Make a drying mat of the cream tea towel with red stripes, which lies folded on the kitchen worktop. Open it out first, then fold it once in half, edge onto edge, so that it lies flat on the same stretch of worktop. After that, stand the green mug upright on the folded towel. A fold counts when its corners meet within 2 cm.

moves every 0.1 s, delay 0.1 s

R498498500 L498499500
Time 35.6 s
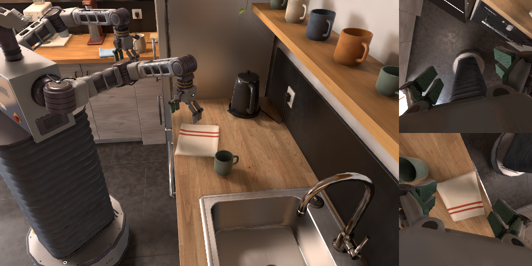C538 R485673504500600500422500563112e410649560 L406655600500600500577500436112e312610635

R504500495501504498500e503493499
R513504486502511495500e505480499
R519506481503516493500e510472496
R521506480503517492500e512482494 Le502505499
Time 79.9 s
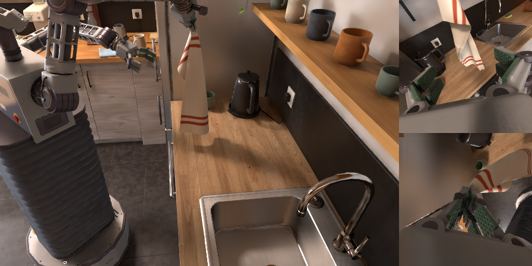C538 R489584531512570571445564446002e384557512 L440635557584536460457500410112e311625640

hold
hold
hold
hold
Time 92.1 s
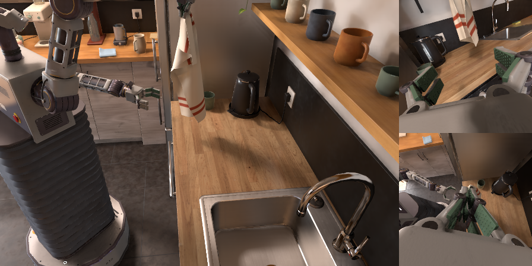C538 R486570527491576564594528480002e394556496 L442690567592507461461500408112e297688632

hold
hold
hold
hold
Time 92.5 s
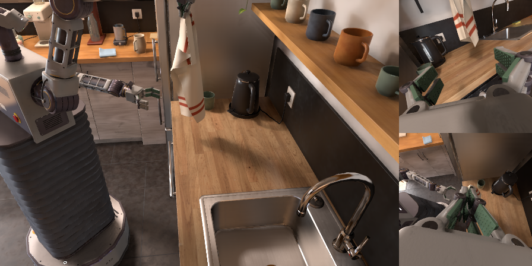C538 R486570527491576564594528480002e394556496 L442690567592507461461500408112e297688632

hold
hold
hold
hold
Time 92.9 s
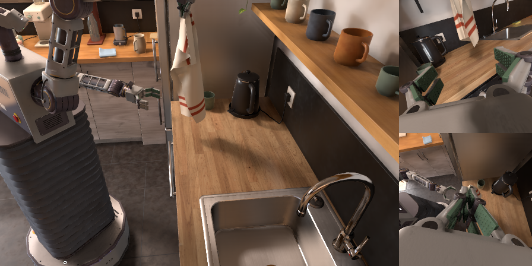C538 R486570527491576564594528480002e394556496 L442690567592507461461500408112e297688632

hold
hold
hold
hold
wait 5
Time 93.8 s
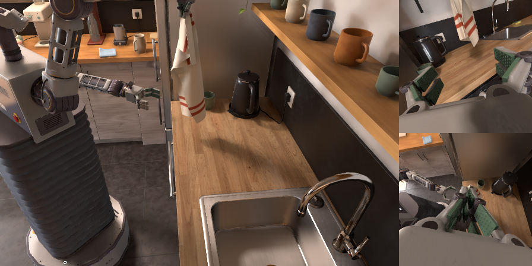C538 R486570527491576564594528480002e394556496 L442690567592507461461500408112e297688632

hold
hold
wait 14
L510501492500504499460
L522504484500508499460
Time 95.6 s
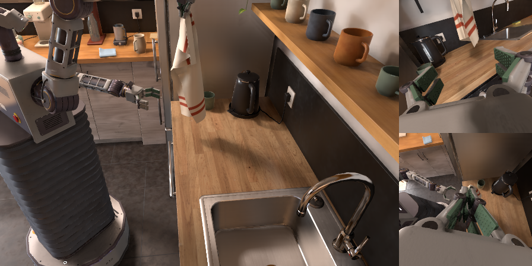C538 R485570527491576564594528480002e394556496 L442690567592507460460500408112e297688632

L528505480500509500460
L527505481500510500460
L526505481500510500460
L525504482500510500476
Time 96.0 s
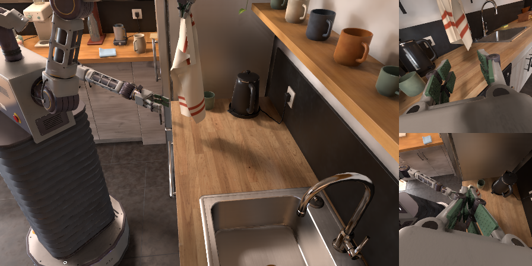C538 R486570527491576564594528480002e394556496 L455693558585506447447500415055e313677630

L525504481500510500500
L524503483501509500500
L514501489
hold
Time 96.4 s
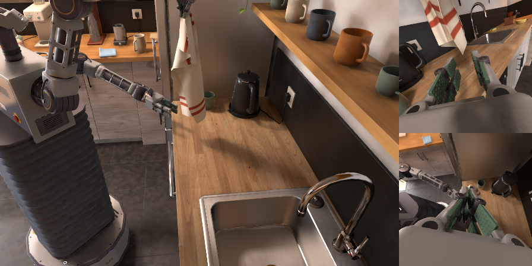C538 R486570527491576564594528480002e394556496 L466696550577506436436501423036e329664622

L498499501500500501500
R496498501
L498498500
hold
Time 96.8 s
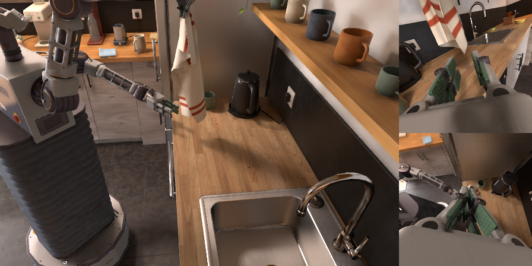C538 R485570527491576564594528480002e394556496 L466696550576507436436500423036e331662621

hold
hold
hold
hold
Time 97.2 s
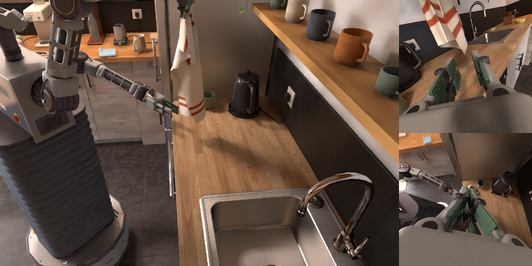C538 R486570527491576564594528480002e394556496 L466696550576507436436500423036e331662621

hold
hold
hold
hold
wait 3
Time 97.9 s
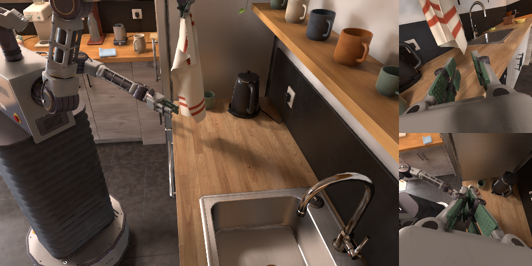C538 R486570527491576564594528480002e394556496 L466696550576507436436500423036e331662621

hold
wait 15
L504492492
L510486483
L513483479
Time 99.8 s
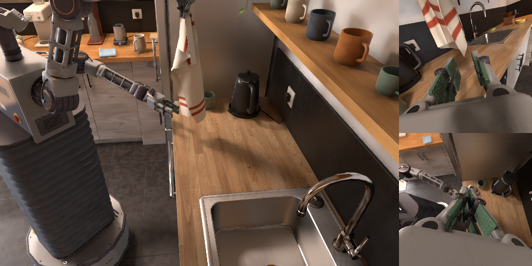C538 R485570527491576564594528480002e394556496 L468694548576507436436500423036e332662620

L514485480
L514488483
L513493484
L512497487
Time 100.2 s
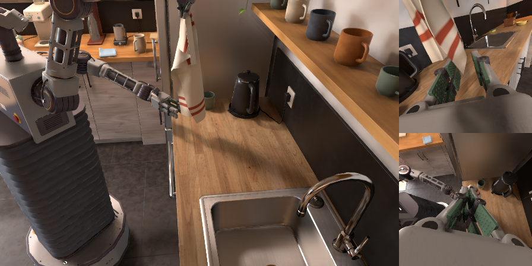C538 R486570527491576564594528480002e394556496 L475689540576507436436500424036e338659612

L510498489
L505498494
hold
L498499501
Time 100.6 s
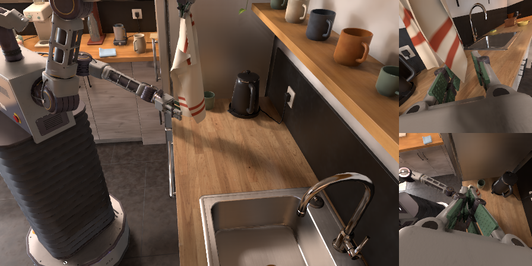C538 R486570527491576564594528480002e393556497 L479689536576507436436500424036e343658605

hold
hold
hold
hold
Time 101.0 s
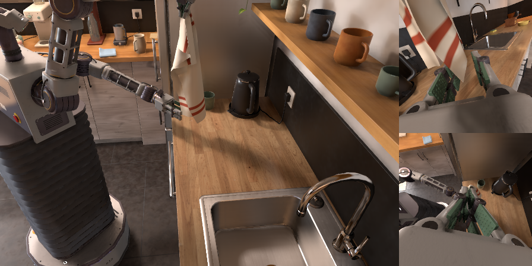C538 R485570527491576564594528480002e393556496 L479689536576507436436500423036e343658606

hold
hold
hold
L498498500500500499464
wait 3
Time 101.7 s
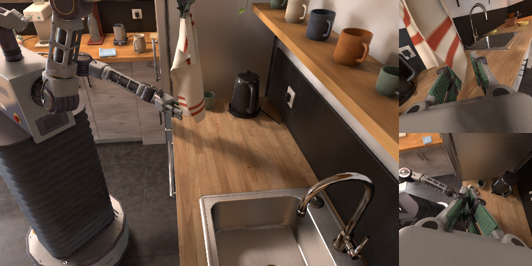C538 R485570527491576564594528480002e393556496 L479689536576507436436500423021e342659605

hold
hold
hold
hold
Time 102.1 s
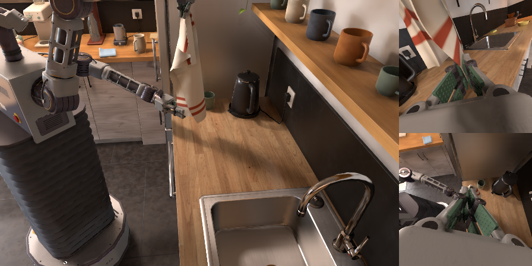C538 R485570527491576564594528480002e393556496 L479689536576507436436500423002e342659605

hold
hold
hold
hold
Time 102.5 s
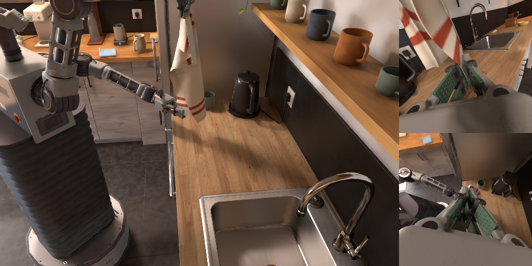C538 R485570527491576564594528480002e393556496 L479689536576507436436500423002e342659605

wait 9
Le503494496
hold
Le505488495
hold
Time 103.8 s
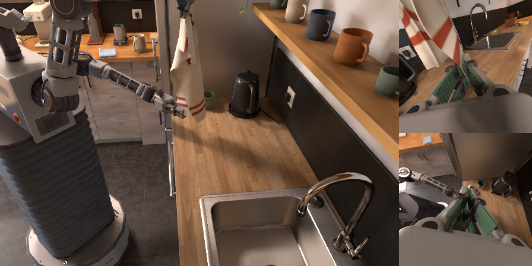C538 R485570527491576564594528480002e393556496 L479689536576507436436500423002e343657605

Le504488495
Le505487494
L498497500e505488494
Le505487493
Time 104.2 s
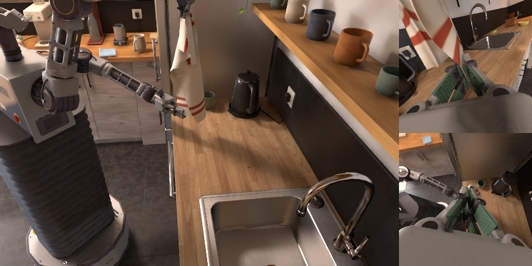C538 R485570527491576564594528480002e393556496 L479689536576507436436500423002e344652605

hold
Le505490492
Le506486490
L498497500e506486490
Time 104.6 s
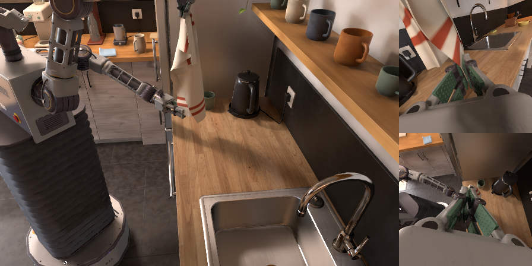C538 R485570527491576564594528480002e393556496 L479689536576507436436500424002e346648603

R499500496500499499500 L498496501501500499500
R500502493500498498500 L497494502502499499500
R500503492501498498500 L497494503503499498500e498501503
R500503492501498498500 L497494503503500498500e498504503
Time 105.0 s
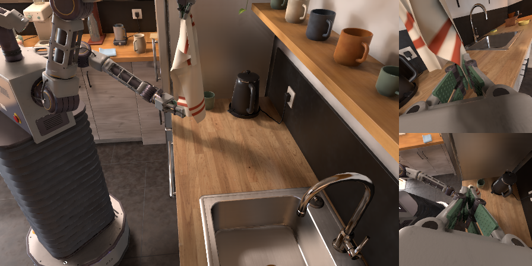C538 R486571525491576564594527481002e394557496 L479688537577507436436502423002e346643602

R501504490500498497500 L497493503504500498500e499504503
R501505489500498497500 L497492504504499497500
R502507487500497497500 L496491504505499496500
R503508485500496496500 L496490506505499496500
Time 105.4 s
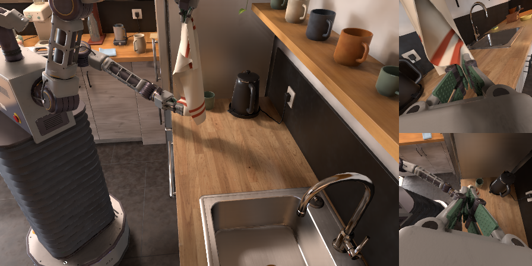C538 R487573521492576564596524484002e394556494 L479686538578508437437508423002e345644606

R504509482501496495500 L496488507506499496500
R504511481501496495500e509503500 L497487507507499495500
R504512478500495495500e511504500 L496486508508499494500
R505513477500495494500e511504494 L496485508509498494500
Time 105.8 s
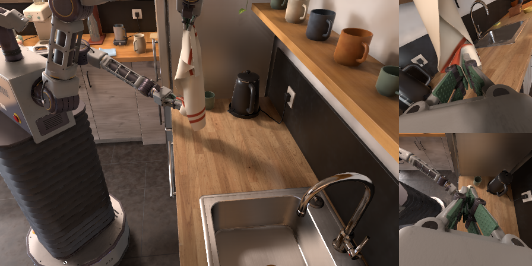C538 R490578514493576565598518490002e395556492 L478682541579509439439519423002e342643610

R507515473501494494500 L496483511510498493500
R508518470501493493500 L495481511510498492500
R509519467501493492500e515505488 L495479512511498492500
R509521465501493491500e517507493 L495479512512498492500
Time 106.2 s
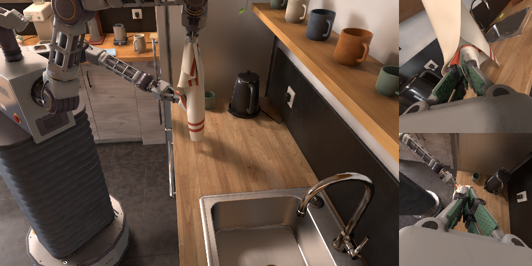C538 R494586503494576565600509499002e399558487 L477675546582509443444536425002e339643615

R509524465501492491500e518508491 L495477512513498491500
R509527466501491490500e521510493 L496477512514498490500
R508532467501492491500e519510493 L497475511514497490500
R506538471502495493500e518509494 L497474509514497490500
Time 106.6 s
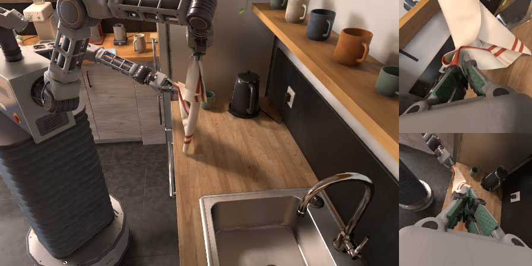C538 R499597487497575566599495511002e405560483 L476666551585509447453557433002e335643621

R504542477503500496500e517509501 L498469509515497490500
R501545482504506499500e515508503 L499466508516496491500
R498547488504508501500e516510510 L500462508516495492500
R497548493504508502500e517511510 L501459505516495492500
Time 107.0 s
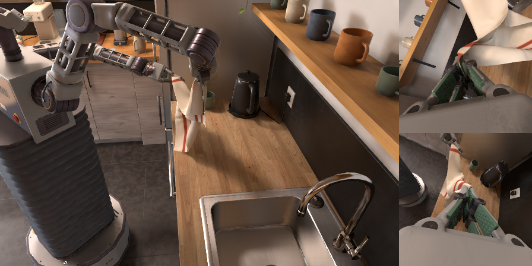C538 R502616477501572570599488511002e411563482 L476654555588508454465577446002e332644624

R496548496504508502500e514510504 L503458502516495493500
R495549497504508502500e515510504 L505457499516495493500
R494547501504508501500e518513512 L505457497516495493500e508476489
R492545506504508501500e515512511 L505458496516495493500e508476488
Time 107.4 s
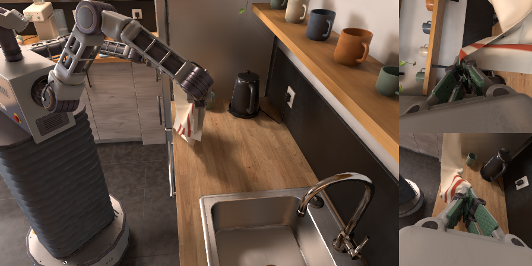C538 R501638474508567574600491498002e416567485 L478636557592508462478591465002e333637622

R490542511504509502500 L504460496514495494500e508474486
R489538515505509502500 L504458496512496495500e506470485
R488534518505508501500 L504458494509497496500e507467482
R488530519504507500500 L504460493507497497500e506467480
